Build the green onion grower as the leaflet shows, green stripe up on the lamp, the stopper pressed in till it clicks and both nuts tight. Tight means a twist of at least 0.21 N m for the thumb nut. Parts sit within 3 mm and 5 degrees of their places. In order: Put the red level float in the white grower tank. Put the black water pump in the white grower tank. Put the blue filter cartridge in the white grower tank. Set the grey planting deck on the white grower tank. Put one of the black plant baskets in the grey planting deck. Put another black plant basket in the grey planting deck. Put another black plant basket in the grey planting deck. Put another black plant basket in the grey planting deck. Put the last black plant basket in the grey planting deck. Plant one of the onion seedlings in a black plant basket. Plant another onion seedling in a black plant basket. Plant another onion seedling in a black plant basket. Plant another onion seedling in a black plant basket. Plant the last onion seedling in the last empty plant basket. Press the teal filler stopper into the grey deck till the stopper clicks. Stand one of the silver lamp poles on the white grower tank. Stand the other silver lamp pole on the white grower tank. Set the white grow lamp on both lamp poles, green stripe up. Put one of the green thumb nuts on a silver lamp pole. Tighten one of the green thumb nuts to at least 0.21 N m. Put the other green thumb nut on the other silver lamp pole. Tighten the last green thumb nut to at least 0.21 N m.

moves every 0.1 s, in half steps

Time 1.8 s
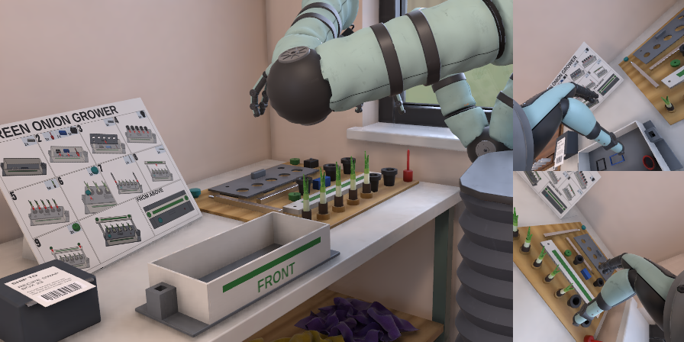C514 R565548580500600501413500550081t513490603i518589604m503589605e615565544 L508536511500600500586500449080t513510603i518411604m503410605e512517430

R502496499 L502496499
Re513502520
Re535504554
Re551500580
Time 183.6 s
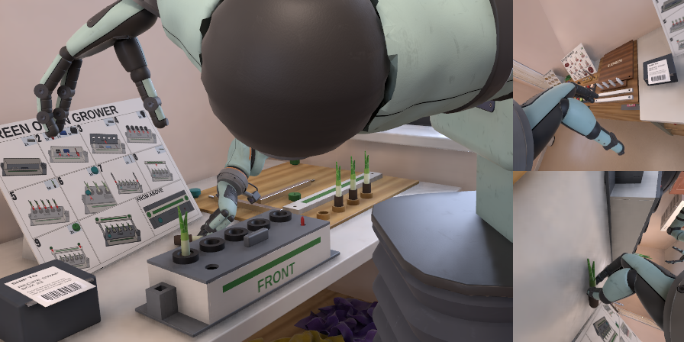C514 R468599525429567480527500404001t513530604i513550605m505537556e545520550 L461519390500600500600500502080t513510603i518411604m503410605e502502323

R503450497503506492500m500500498
R500428496505510482500
R498414495504514474500
R498408496504518470500m500501498
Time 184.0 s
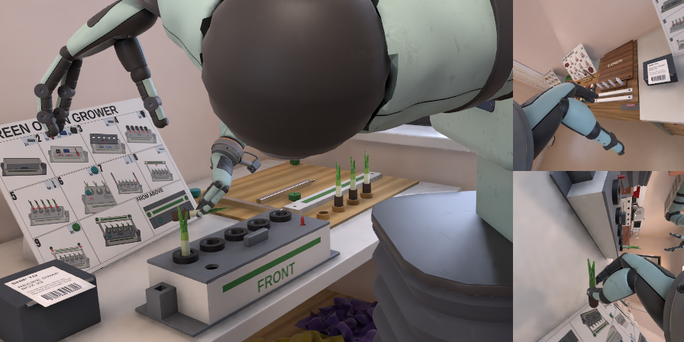C514 R468583525439578489517500402001t513530604i513550605m506537554e546506553 L461518390500600500600500502080t513510603i518411604m503410605e502502323

R498406496504518470500
R500414491504518470500
R502424484503518468500
R501436478501518467500
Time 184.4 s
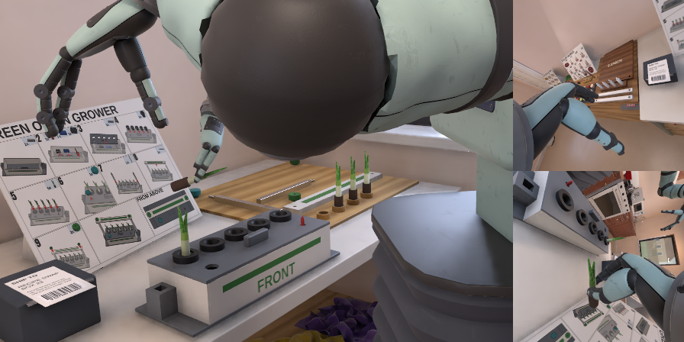C514 R468566523458591499503500400001t513530604i513550605m506538553e546490553 L461519390500600500600500502080t513510603i518411604m503410605e502502323

R500446471499518468500
R504460465497518469500
R506472460497518469500
R506480454497518469500
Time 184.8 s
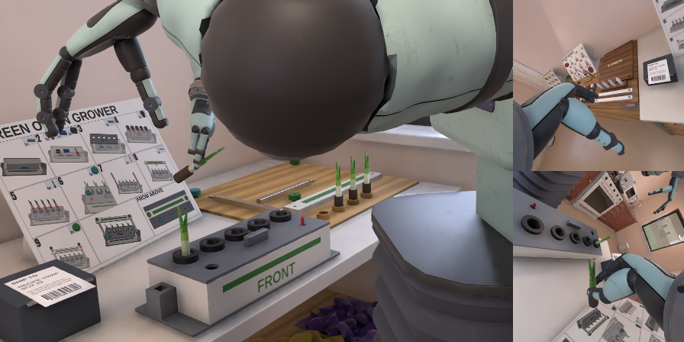C514 R469559515481598502489500401001t513530604i513550605m506538553e542486552 L461519390500600500600500502080t513510603i518411604m503410605e502502323

R506488449495518469500
R506494445495518469500
R508498444493518470500
R509500446491518469500
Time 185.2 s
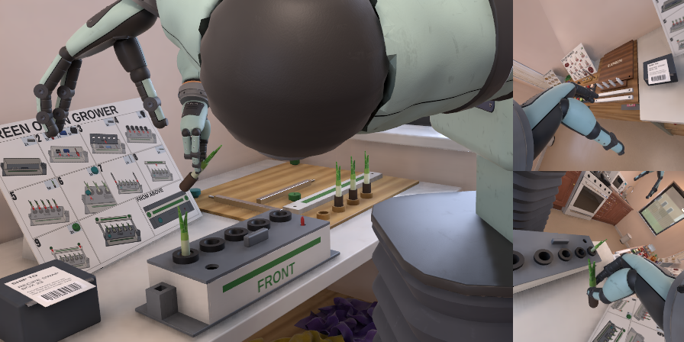C514 R471558504505600498475500403001t513530604i513550605m506538553e536488550 L461519390500600500600500502080t513510603i518411604m503410605e502502323

R509500446491518469500
R509500446490518472500
R509500446490518472500e470508487
R509500446487518471500
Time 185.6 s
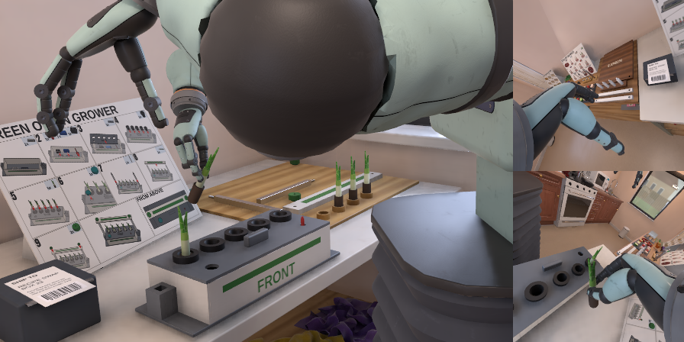C514 R473559491527596488461500408001t513530604i513550605m506538553e529490547 L461519390500600500600500502080t513510603i518411604m503410605e502502323

R509500446487520471500
R510500448486520473500
R509502450484518474500
R509506450484518474500
